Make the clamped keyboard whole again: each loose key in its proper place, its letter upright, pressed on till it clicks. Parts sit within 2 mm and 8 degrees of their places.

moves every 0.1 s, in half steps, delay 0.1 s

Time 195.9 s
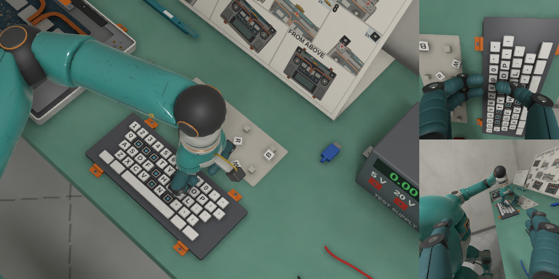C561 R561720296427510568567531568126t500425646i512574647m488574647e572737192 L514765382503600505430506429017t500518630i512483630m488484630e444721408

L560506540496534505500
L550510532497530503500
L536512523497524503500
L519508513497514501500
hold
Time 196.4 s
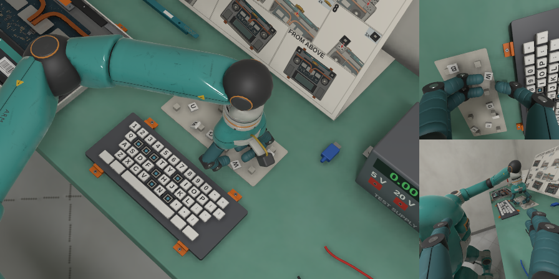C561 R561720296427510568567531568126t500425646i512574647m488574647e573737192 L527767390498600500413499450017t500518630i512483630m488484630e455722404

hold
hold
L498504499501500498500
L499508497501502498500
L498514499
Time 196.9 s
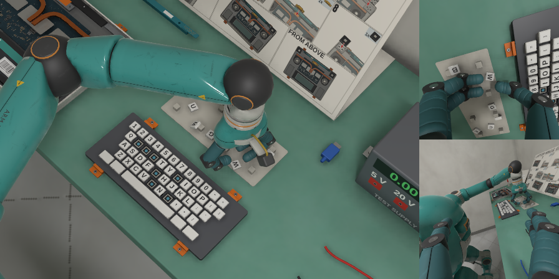C561 R561720296427510568567531568126t500425646i512574647m488574647e572737192 L527768390500600500413500451017t500518630i512483630m488484630e455722404

L498516499
L500514500
L500508500
L500504500
hold
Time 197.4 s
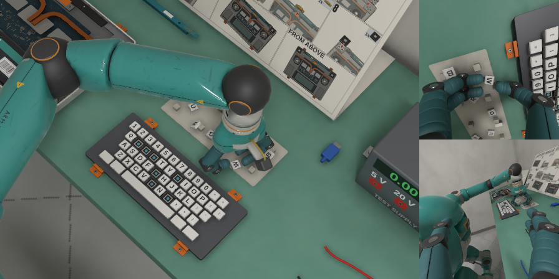C561 R561720296427510568567531568126t500425646i512574647m488574647e572737192 L527771390500600500412500452017t500518630i512483630m488484630e455724405

Lt500496500i500504500m500504500
Lt500495500i500505500m500505500
Li500505500
Lt500499500i500501500m500501500
Lt500499498i500502499m500501499
Lt500496497i500504498m500503499
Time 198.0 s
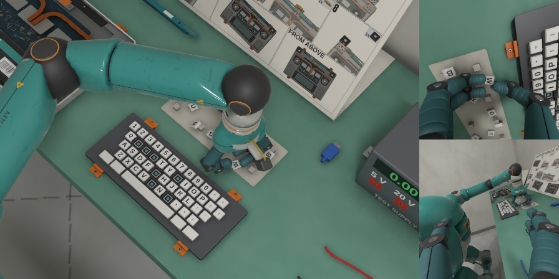C561 R561720296427510568567531568126t500425646i512574647m488574647e572737192 L527771390500600500412500452009t500514630i512487631m488488630e455724405

Lt500493496i500506497m500505498
Lm500504498
Lt500493496i500508496m500504498
L500496500i500509496
L500490500
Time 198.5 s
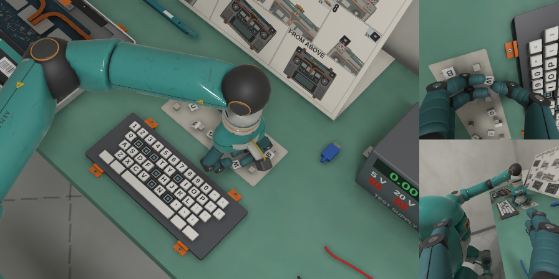C561 R561720296427510568567531568126t500425646i512574647m488574647e572737192 L527771390500600500412500452006t500513629i512486631m488493628e455724405

L500484500t500494497m500501500
L500482500
L500482500t500495498m500500501
L500484500t500496498i500508496m500499501
L500490500
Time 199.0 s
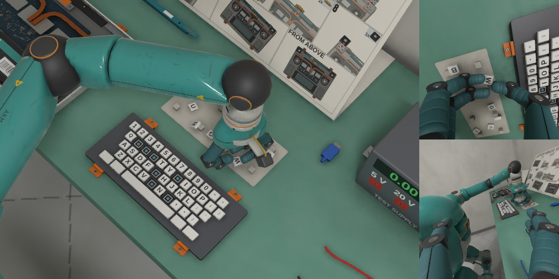C561 R561720296427510568567531568126t500425646i512574647m488574647e572737192 L527767390500600500412500452005t500512629i512486632m488494628e455722405

Lt500497498i500507496m500498501
Lt500497499
Lt500498499
L500500500500496500500
L494500500500480500500
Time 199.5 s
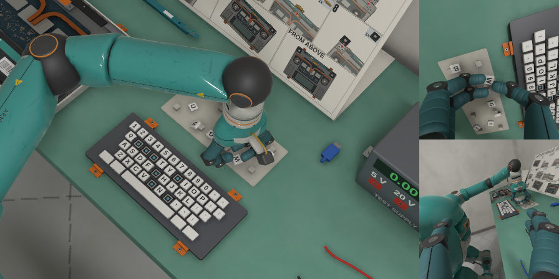C561 R561720296427510568567531568126t500425646i512574647m488574647e572737192 L527766390500600500412500452006t500513630i512487631m488492629e455721405

L487498502500462500500i500506497
L484496503500452500500
L484496503500448500500
L482496502500446500500
L480496502500442500500
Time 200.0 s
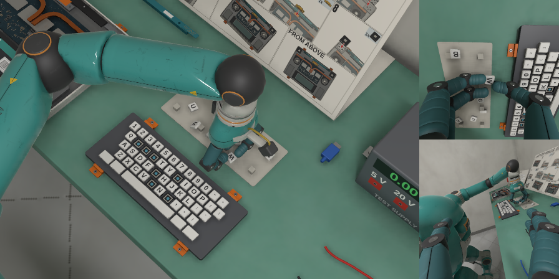C561 R561720296427510568567531568126t500425646i512574647m488574647e572737192 L524765390500600500434500425006t500513630i512487631m488492629e452721406

L478498503500438500500
L473498504500434500500
L472498503500430500500
L469498504500426500500
L467498503498422499500
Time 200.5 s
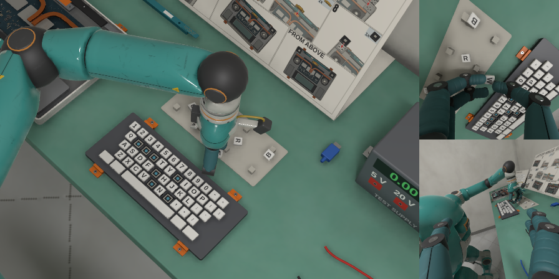C561 R561720296427510568567531568126t500425646i512574647m488574647e572737192 L517765391500600501488501401006t500513630i512487631m488492629e446721407

L465500505498418499500
L465500505500414500500
L463500504500414500500e462490506
L463500504500414500500e460490505
L462500506499412502500e461490503
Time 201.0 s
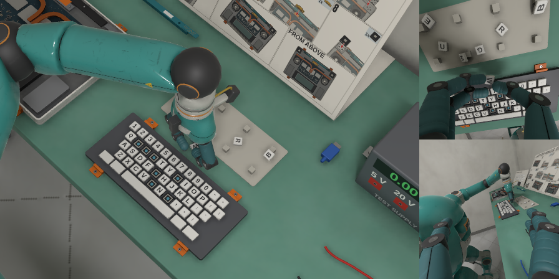C561 R561720296427510568567531568126t500425646i512574647m488574647e572737192 L508764392500600501560500420006t500513630i512487631m488492629e436720409

L464498507500414500500
L465502505500418500500
L467502503498420499500
L469500504498422499500
L472502503500428500500
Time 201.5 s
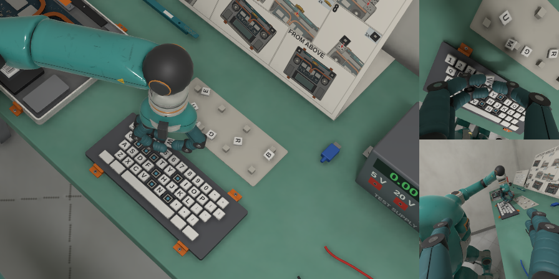C561 R561720296427510568567531568126t500425646i512574647m488574647e572737192 L498764394500600500599500487006t500513630i512487631m488492629e426718410

L473502504499432502500
L476502502500436500500
L478504503500440500500
L482506502500444500500
L484506503500448500500
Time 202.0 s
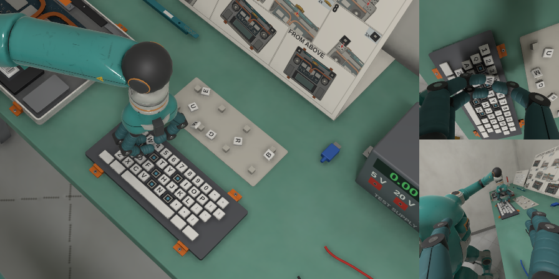C561 R561720296427510568567531568126t500425646i512574647m488574647e572737192 L491765395500600500588500548006t500513630i512487631m488492629e419717409

L484504503500450500500
L487504502500456500500e486490497
L492504499500472500500
hold
hold
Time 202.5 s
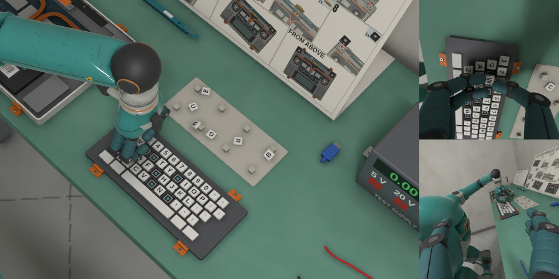C561 R561720296427510568567531568126t500425646i512574647m488574647e573737192 L487766395500600501561500579006t500513630i512487631m488492629e414716409

hold
L499504504498502499500
L497508508
L498510506
L499508502
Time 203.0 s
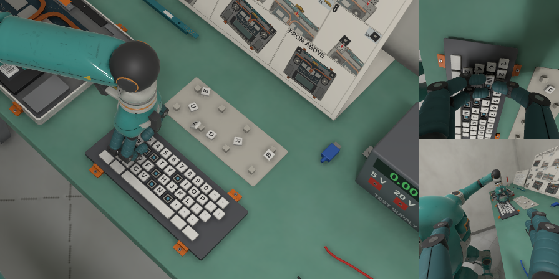C561 R561720296427510568567531568126t500425646i512574647m488574647e573737192 L487767396500600500561500579006t500513630i512487631m488492629e414716408

L500506500
Li500504498
L500502500t500499499i500501499
Lt500501500i500499500m500499500
Lt500503500i500498500m500498500
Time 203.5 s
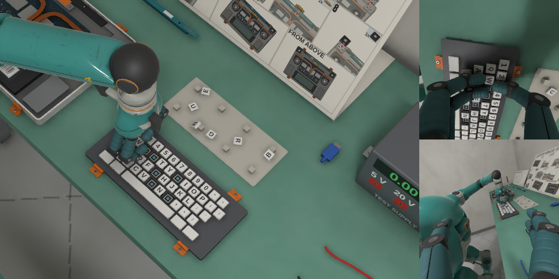C561 R561720296427510568567531568126t500425646i512574647m488574647e573737192 L487769396500600500561500579006t500513630i512487631m488492629e413716408

Lt500504500i500496500m500496500
Lt500505500i500496500m500495500
Li500498500
Lt500503500i500499500
hold
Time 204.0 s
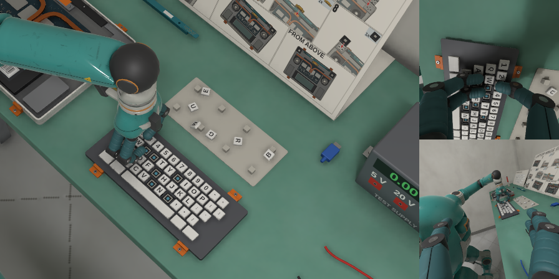C561 R561720296427510568567531568126t500425646i512574647m488574647e573737192 L487769396500600500561500579016t500519630i512483631m488487629e413716408

hold
Lt500500501
hold
Lt500499500
L500500500499500502500
L497496497497500503500
L491490495492500506500
L484490492489500509500m500498501
L479496488489500509500t500499500
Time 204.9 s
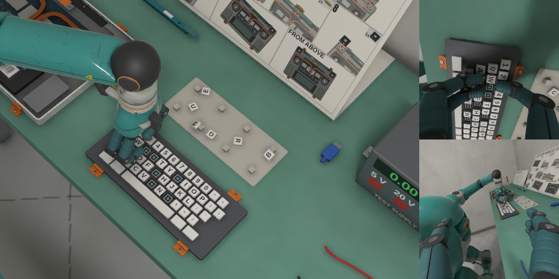C561 R561720296427510568567531568126t500425646i512574647m488574647e573737192 L486768395497600497561504579017t500519630i512483631m488487629e414716408

L484502490m500497501
L495506496497500503500
L500508500
L500510500
L500510500
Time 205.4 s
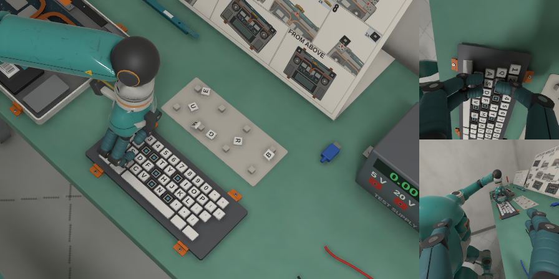C561 R561720296427510568567531568126t500425646i512574647m488574647e573737192 L483768393493599491561511579017t500518630i512483631m488484630e413716408

L498510499
hold
L498508499
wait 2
L498496499t500502503
L500488500
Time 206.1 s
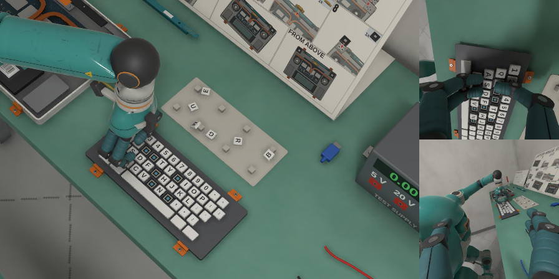C561 R561720296427510568567531568126t500425646i512574647m488574647e573737192 L483769394493599492561511579016t500517628i512483631m488484630e413717408

L513486513502494501500
L527486526503486499500t500500499
L540488537504480499500t500499499
L550492547505476498500
L559496556505474498500
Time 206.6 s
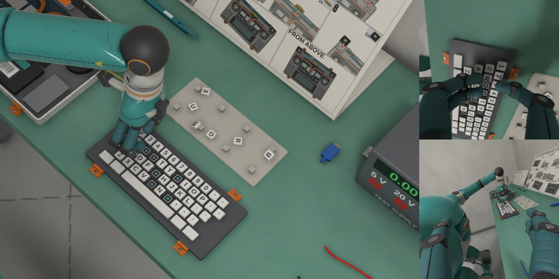C561 R561720296427510568567531568126t500425646i512574647m488574647e573737192 L488765399494600493554510584018t500518630i512483631m488484630e418717409

L566500565507472498500
L570502566507472498500
L570504566505472498500
L562506559506474496500
L554508552508476496500
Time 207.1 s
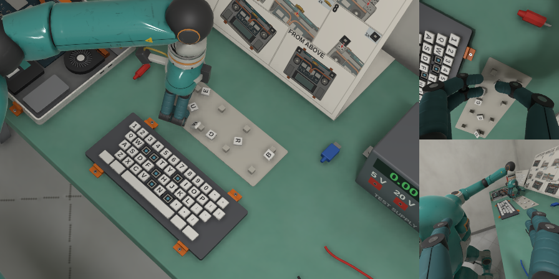C561 R561720296427510568567531568126t500425646i512574647m488574647e573737192 L506765416497600496530505595017t500518630i512483631m488484630e434719409

L543508542505478498500
L534508531505482498500
L519506517
L506502506
hold
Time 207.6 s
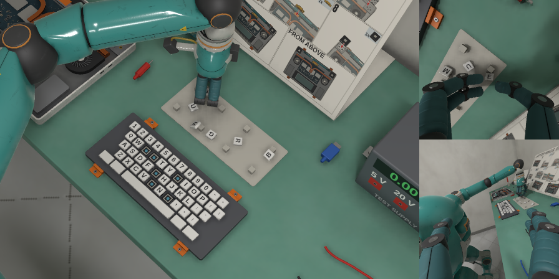C561 R561720296427510568567531568126t500425646i512574647m488574647e573737192 L516767426499600499514501599017t500518630i512483631m488484630e445720408

hold
L498506499501498498500
L496510499
L496514499
L500516500
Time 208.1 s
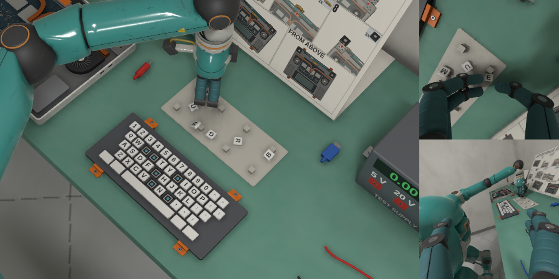C561 R561720296427510568567531568126t500425646i512574647m488574647e573737192 L516769426500600500513500599017t500518630i512483631m488484630e444720408

L500514500
L500510500
hold
hold
Lt500496500i500505500m500504501
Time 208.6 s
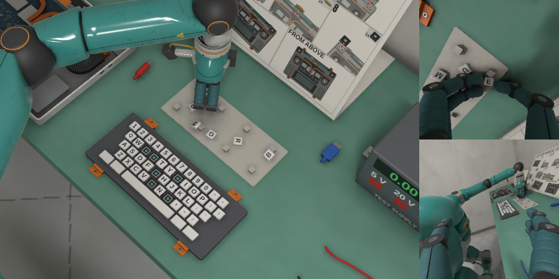C561 R561720296427510568567531568126t500425646i512574647m488574647e573737192 L516772426500600500513500599017t500518630i512483631m488484630e444722408

Lt500495500
Li500505500m500505500
Lt500501499i500501499m500501499
Lt500498498i500503498m500502498
Lt500495496i500505497m500504497
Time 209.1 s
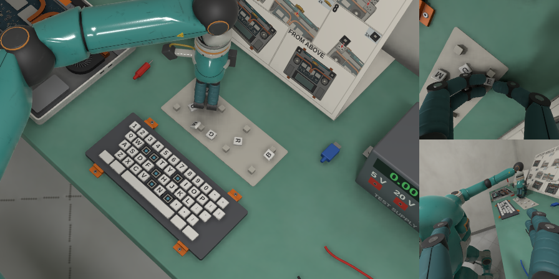C561 R561720296427510568567531568126t500425646i512574647m488574647e573737192 L516771426500600500513500599010t500514630i512487631m488488630e444722408

Lt500492496i500506497m500506497
L500496500t500493496i500507497
L500490500
L500484500i500509495m500502500
L500480500t500494497i500510495
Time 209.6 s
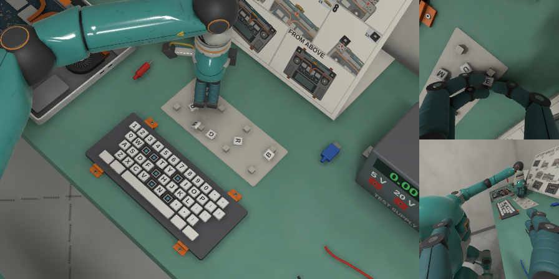C561 R561720296427510568567531568126t500425646i512574647m488574647e573737192 L516770426500600500513500599005t500513628i512486632m488494627e444721408

L500480500
L500484500
Lt500495498i500509496m500500501
Lm500499501
L500500500t500496498i500508496
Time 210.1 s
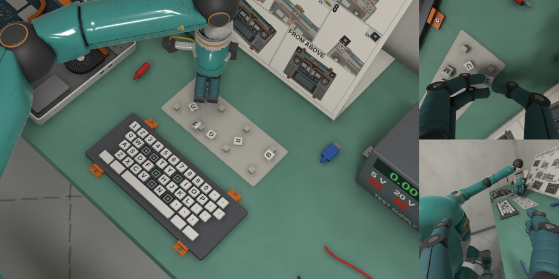C561 R561720296427510568567531568126t500425646i512574647m488574647e573737192 L516766426500600500513500599005t500513629i512486632m488494628e444719408

Lt500497498m500498501
L499498497500502500500t500498499i500507496
L492496491500520500500m500498501
L485494482500538500500i500506497e480490504
L477494473500550500500
